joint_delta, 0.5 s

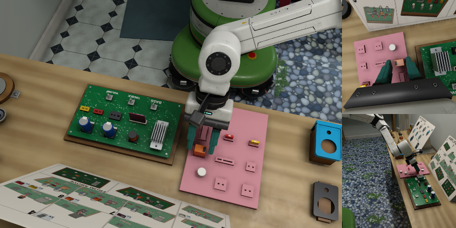R joints -43 70 127 109 154 61 -89, 834 -81 837, 45 -4 -89, -9 -100 0, 39. Torso joints 517. Camera 1109 -104 1499, -46 -8 -89, -15 99 -1

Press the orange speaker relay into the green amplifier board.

R502479509473517487502500
